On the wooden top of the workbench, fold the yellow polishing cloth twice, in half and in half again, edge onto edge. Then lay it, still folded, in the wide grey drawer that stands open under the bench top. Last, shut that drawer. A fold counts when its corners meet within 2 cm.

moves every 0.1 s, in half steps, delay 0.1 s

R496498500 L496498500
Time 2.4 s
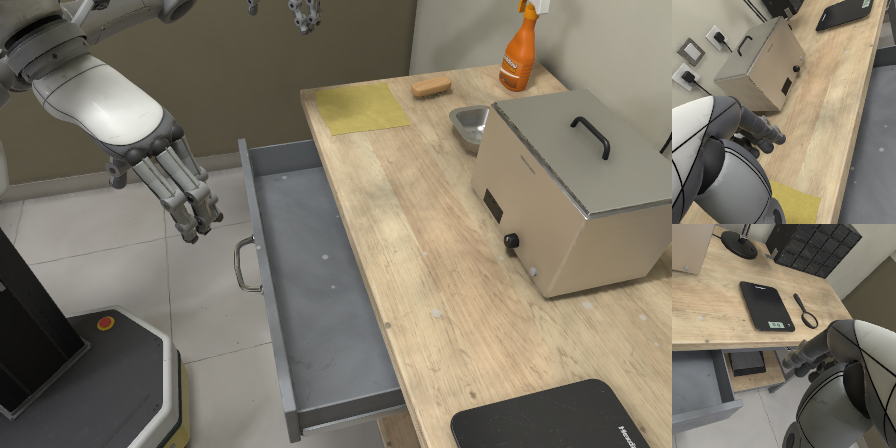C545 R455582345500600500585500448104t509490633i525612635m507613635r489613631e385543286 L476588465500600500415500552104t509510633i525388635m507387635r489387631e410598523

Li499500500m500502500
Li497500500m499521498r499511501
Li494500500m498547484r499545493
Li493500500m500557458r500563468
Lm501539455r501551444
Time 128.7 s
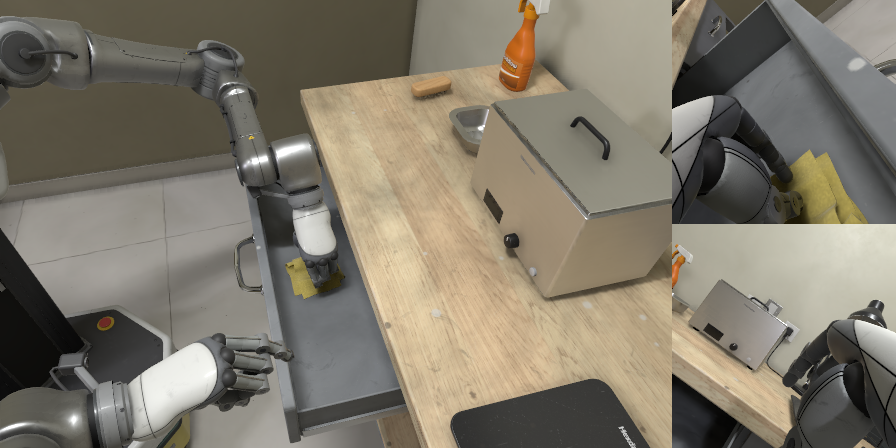C545 R478630318561574527568433529043t512510634i516591636m507548580r489543571e359594250 L491682395504600503467499594002t517462634i517434635m507453574r489456566e436628493

L481466492500522504500t499506500
L483476494500520504500t499505500m500500502
L492490497498510502500m500500501
hold
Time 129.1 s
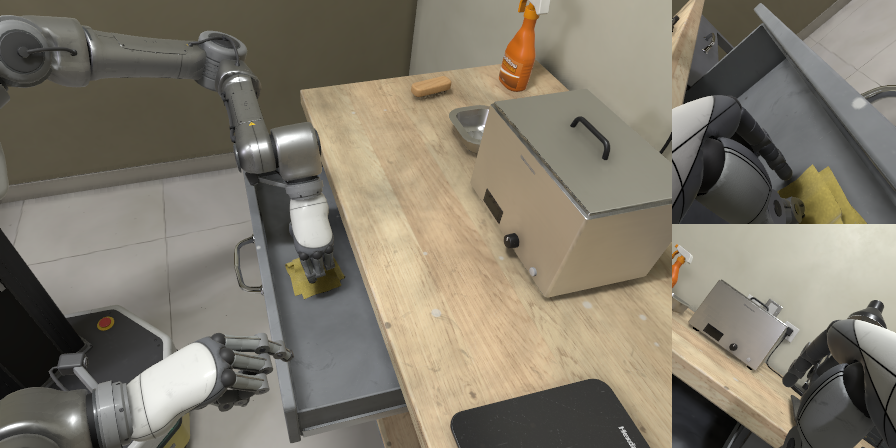C545 R478630318561574527568433529043t512510634i516591636m507548580r489543571e359594250 L488675394503600502476498597010t516468634i517430636m507453580r489457571e438623494

L498498502500500500500
hold
hold
L490502499504510502500
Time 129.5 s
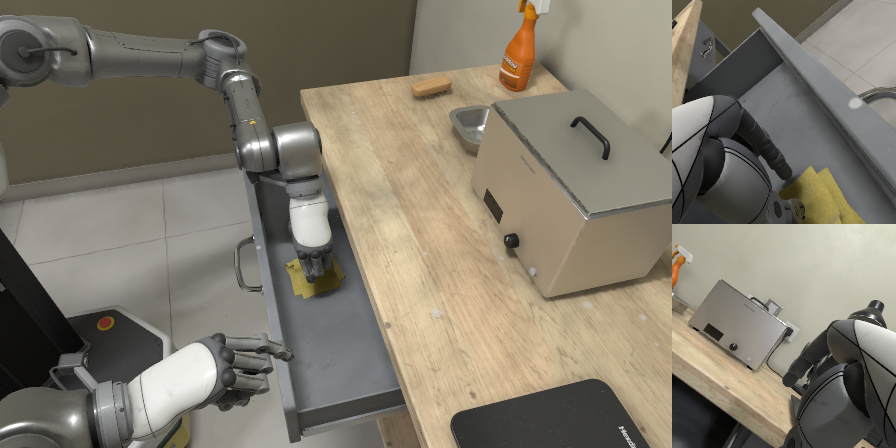C545 R478630318561574527568433529043t512510634i516591636m507548580r489543571e359594250 L488675394503600502477499597010t515469634i517430636m507454580r489457572e438622494

L480508496508520503500
L479510494510524503500
L478512496510526505500
L482516496508520505500
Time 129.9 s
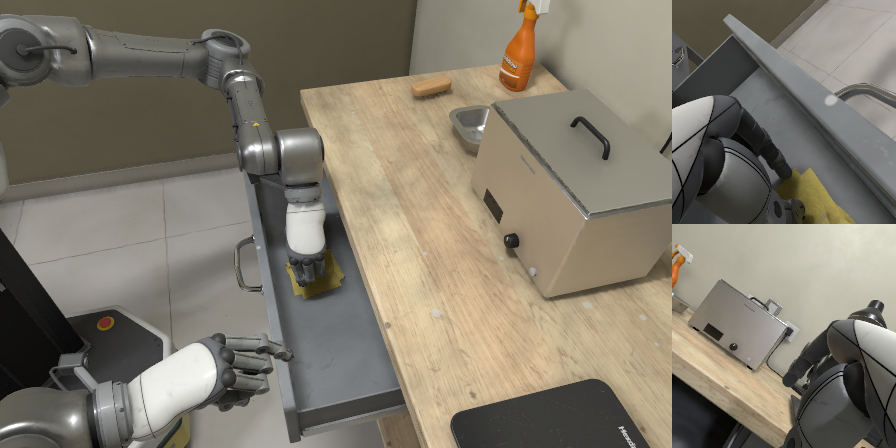C545 R478630318561574527568433529043t512510634i516591636m507548580r489543571e359594250 L485678394501600507492493599010t515469634i517430636m507454580r489457572e441621492

L486522499504510502500
L492520499
L496516500
L498512500
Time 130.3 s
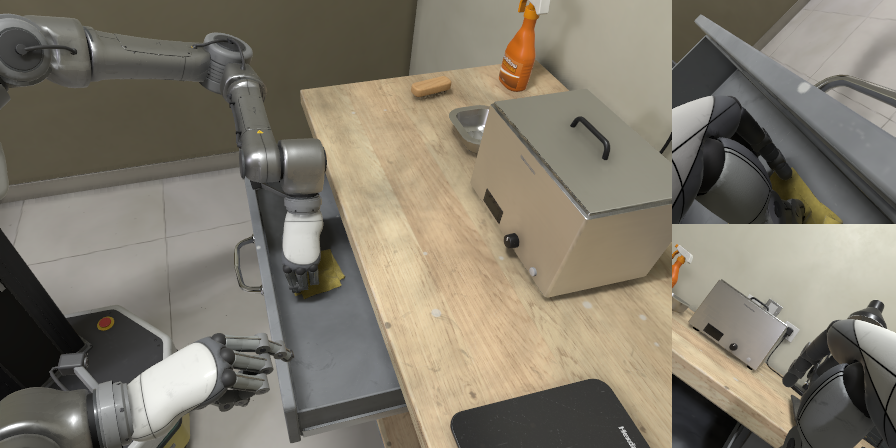C545 R478630318561574527568433529043t512510634i516591636m507548580r489543571e359594250 L483682394500600510499490600010t515469634i517430636m507454580r489457572e442622490

L498510500
L498508500502500500500i499499500
L498508502i499498500
Li499497500
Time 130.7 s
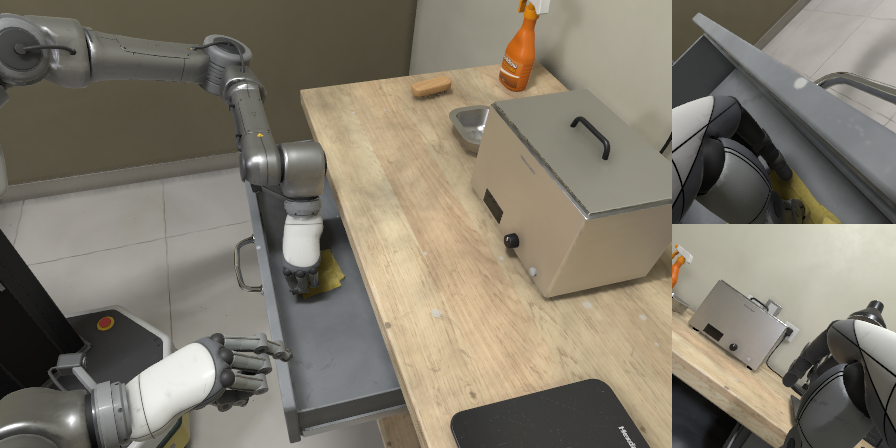C545 R478630318561574527568433529043t512510634i516591636m507548580r489543571e359594250 L483683393500600509499491600009t515469634i517432635m507454580r489457572e442623489

hold
Li499496501
Li499496501
Li499495501
L498498504
L498490504i499494501
L496488504i499496501
